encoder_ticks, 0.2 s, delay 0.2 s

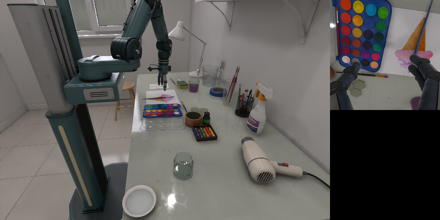R joints 4 -55 33 123 5 27 -53, 361 203 130, -7 -2 -100, -17 99 -1, 78, tips 0 -47 122, 10 46 124, -10 45 123. Torso joints 703. Camera 281 -742 495, 8 87 -49, 99 -11 -2
2090,1425,2421,3452,2100,2359,1445,78,0,-47,122,10,46,124,-10,45,123,703

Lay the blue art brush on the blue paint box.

1943,1474,2565,3311,2039,2317,1733,78,0,-46,122,10,46,123,-10,46,123,703
